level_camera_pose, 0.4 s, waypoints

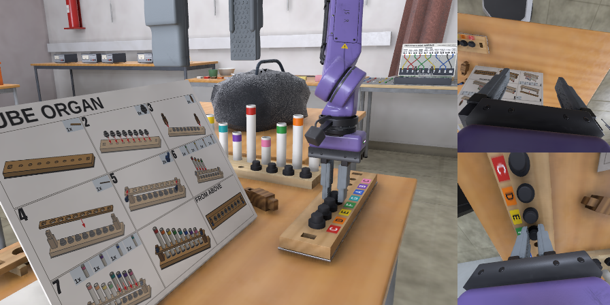R 198 282 706, 0 100 1, -87 0 50, 19. L -14 3 339, 0 100 0, -56 0 -83, 94. Base. Camera 330, -1 27 96, 100 2 0
R549570426500600501413500550019 L497501335500600500444500417094 B500500500

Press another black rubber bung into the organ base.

R549570427499600500413500549034
